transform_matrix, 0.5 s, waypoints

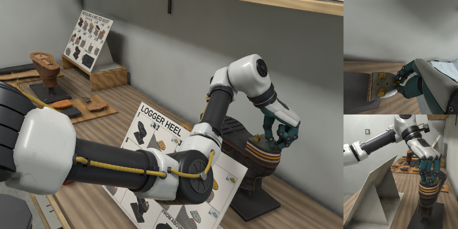R 470 -636 238, 0 0 -100, 10 -99 0, 7, tips 10 35 124, 25 59 126, 6 56 125, -10 42 58, -22 41 53. Base. Camera -269 -428 658, 89 9 -44, 12 -99 4
matrix: 0.995 0.100 0.003 0.470 0.100 -0.995 -0.001 -0.636 0.002 0.002 -1.000 0.238; gripper: 0.007; thumb: 0.010 0.035 0.124; index: 0.025 0.059 0.126; middle: 0.006 0.056 0.125; ring: -0.010 0.042 0.058; little: -0.022 0.041 0.053
base: 0.000 0.000 0.000

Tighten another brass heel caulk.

matrix: 0.999 0.046 -0.004 0.471 0.046 -0.999 -0.005 -0.636 -0.005 0.005 -1.000 0.237; gripper: 0.010; thumb: 0.011 0.032 0.124; index: 0.025 0.060 0.126; middle: 0.006 0.058 0.125; ring: -0.010 0.041 0.060; little: -0.021 0.040 0.055
base: 0.000 0.000 0.001
